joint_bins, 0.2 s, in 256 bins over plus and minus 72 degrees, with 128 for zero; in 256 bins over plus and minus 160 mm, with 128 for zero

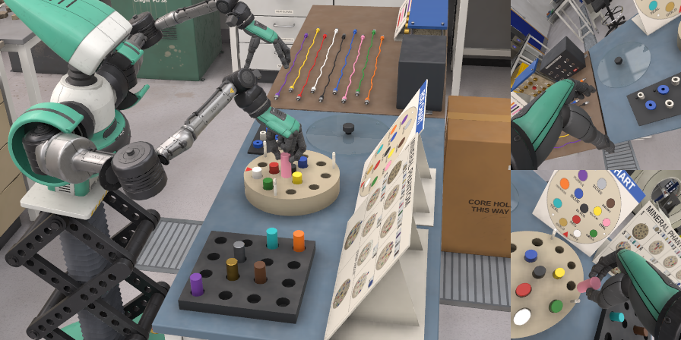R joints 104 29 -79 95 64 -88 64, 569 -40 157, -2 0 -100, 100 1 -2, 18, tips 15 30 124, 24 62 125, 6 62 125, -10 43 56, -22 42 51. L joints 100 100 -68 116 85 -78 25, 430 445 182, 0 0 -100, -99 -13 0, 96, tips 15 12 123, 21 -106 124, 4 -106 125, -13 -107 122, -28 -104 102. Torso joints 231. Base. Camera 849 -1540 1039, -20 83 -52, 98 20 -5

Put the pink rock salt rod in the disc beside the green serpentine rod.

124 126 126 126 124 131 130 6 128 129 127 128 128 128 128 128 127 128 128 128 128 128 128 128 128 128 128 128 128 128 255 128 128 128 128 128 128 128 128 128 128 128 128 128 128 128 128 128 128 128
